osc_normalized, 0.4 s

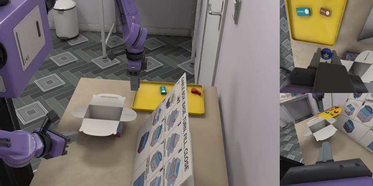R 310 -223 141, 37 79 -50, 91 -42 0, 0. L 454 128 105, 0 -1 -100, -1 -100 1, 35. Base. Camera 601 -916 837, -10 80 -59, 99 12 0

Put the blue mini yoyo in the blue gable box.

[0.000, 0.000, 0.000, 0.000, 0.000, 0.000, 0.99, -0.311, -0.356, 0.095, -0.001, -0.006, 0.001, 0.31, 0.000, 0.000, 0.000]
